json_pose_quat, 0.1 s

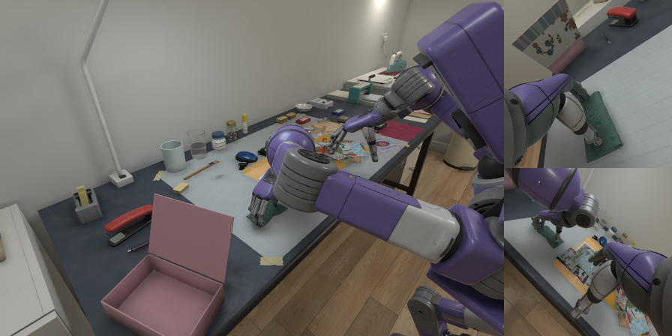R 460 -30 162, -1 0 -100, 97 26 -1, 96, tips 15 -12 123, 21 106 124, 4 106 125, -13 107 122. L 594 203 15, 0 1 -100, 7 -100 -1, 81, tips 13 6 125, 21 -90 126, 4 -90 125, -13 -91 122. Camera 176 649 526, 62 -60 -51, -71 -71 -4
{"right": {"position": [0.460, -0.030, 0.162], "rotation": [0.003, -0.609, -0.793, 0.003], "gripper": 0.096, "thumb": [0.015, -0.012, 0.123], "index": [0.021, 0.106, 0.124], "middle": [0.004, 0.106, 0.125], "ring": [-0.013, 0.107, 0.122]}, "left": {"position": [0.594, 0.203, 0.015], "rotation": [0.003, -0.999, -0.033, 0.000], "gripper": 0.081, "thumb": [0.013, 0.006, 0.125], "index": [0.021, -0.090, 0.126], "middle": [0.004, -0.090, 0.125], "ring": [-0.013, -0.091, 0.122]}}

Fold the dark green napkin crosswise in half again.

{"left": {"position": [0.594, 0.202, 0.016], "rotation": [0.005, -0.999, -0.033, 0.001], "thumb": [0.014, 0.004, 0.124], "middle": [0.004, -0.091, 0.125]}}
